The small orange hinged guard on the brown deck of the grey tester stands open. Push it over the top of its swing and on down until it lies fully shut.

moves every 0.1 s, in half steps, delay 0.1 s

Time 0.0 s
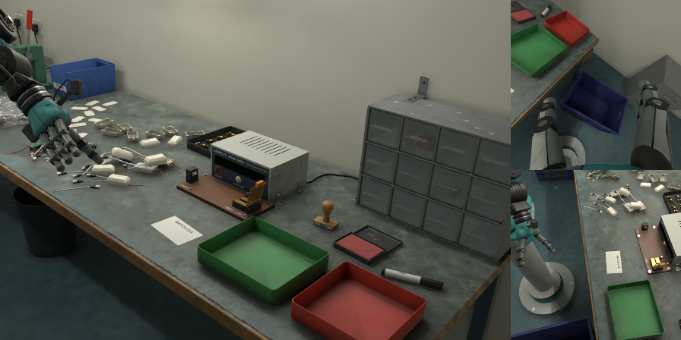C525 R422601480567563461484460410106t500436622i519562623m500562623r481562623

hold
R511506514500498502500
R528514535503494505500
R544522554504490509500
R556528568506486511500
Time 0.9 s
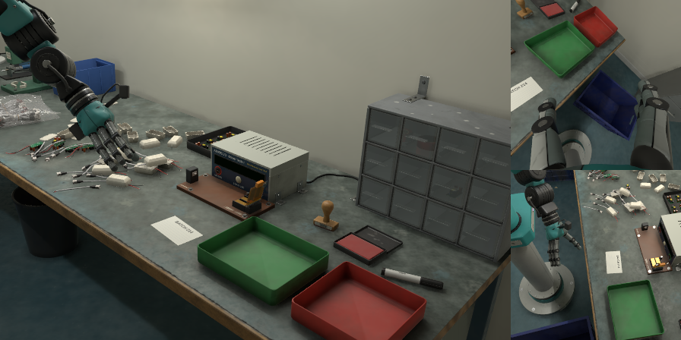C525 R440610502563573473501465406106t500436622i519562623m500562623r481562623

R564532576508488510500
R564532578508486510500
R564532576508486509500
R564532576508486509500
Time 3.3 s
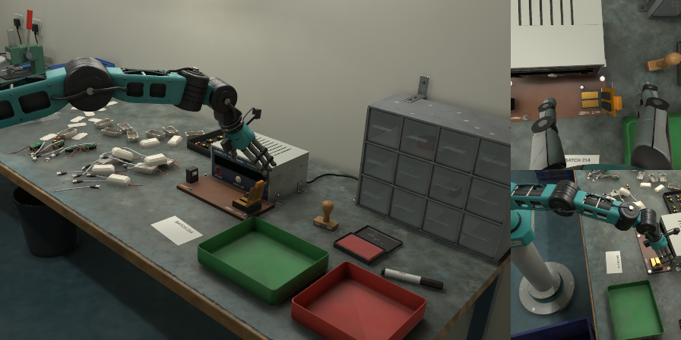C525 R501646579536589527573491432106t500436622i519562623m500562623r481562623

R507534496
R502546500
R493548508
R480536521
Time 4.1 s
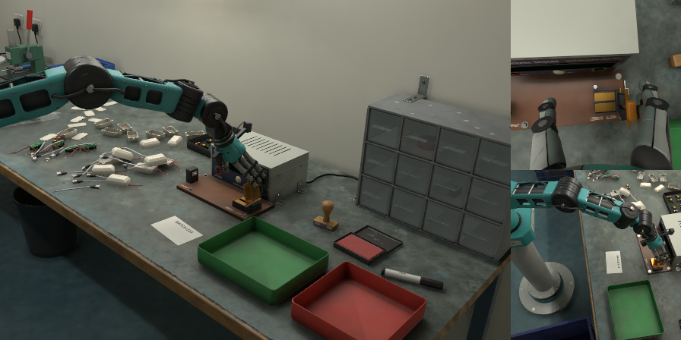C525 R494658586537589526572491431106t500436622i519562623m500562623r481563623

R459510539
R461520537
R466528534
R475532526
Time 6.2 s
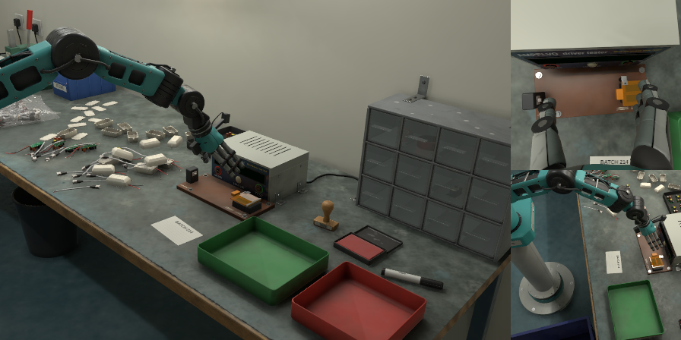C525 R480653592537589527572491431106t500436622i519562623m500562623r481561624

R495462475
R497480484
hold
hold
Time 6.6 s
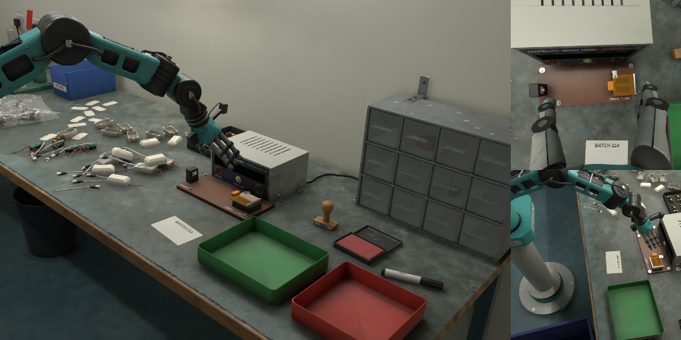C525 R479646588537589527572491431106t500436622i519562623m500562623r481562623

hold
hold
hold
hold
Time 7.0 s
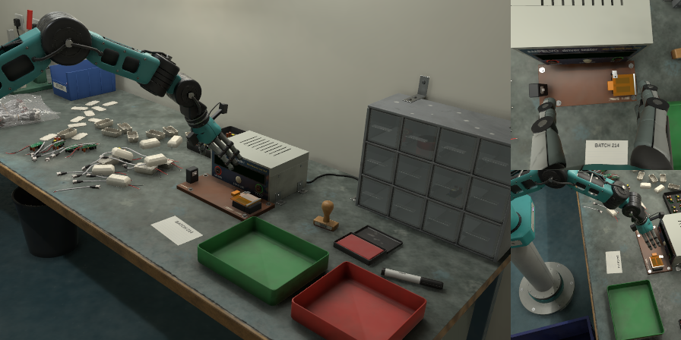C525 R479646588537589527572491431106t500436622i519562623m500562623r481562623

hold
hold
hold
hold
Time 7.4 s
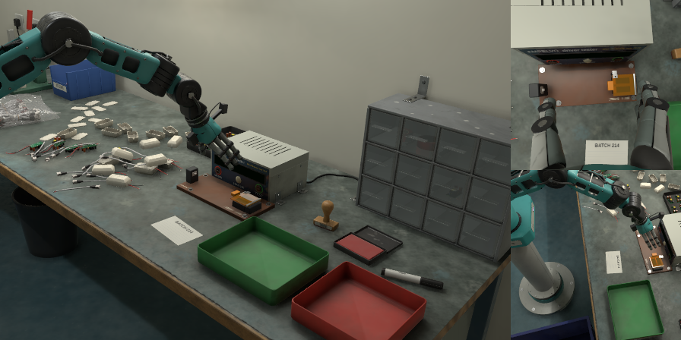C525 R479646588537589527572491431106t500436622i519562623m500562623r481562623

done
